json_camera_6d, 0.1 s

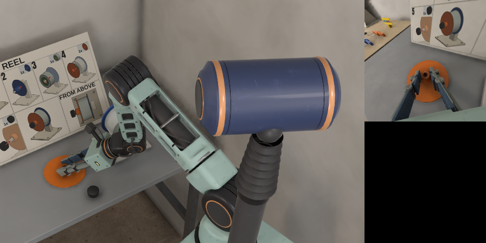R -357 137 1866, -79 32 52, 20 -67 71, 28. Base. Camera 2218, 7 -70 -71
{"arm": {"position": [-0.357, 0.137, 1.866], "rotation": [-0.577, -0.667, -0.472, 0.199, -0.675, 0.711], "gripper": 0.028}, "base": [0.000, 0.000, 0.000]}

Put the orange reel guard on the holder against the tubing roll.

{"arm": {"position": [-0.356, 0.134, 1.863], "rotation": [-0.578, -0.667, -0.471, 0.198, -0.674, 0.711], "gripper": 0.000}, "base": [0.000, 0.000, 0.000]}
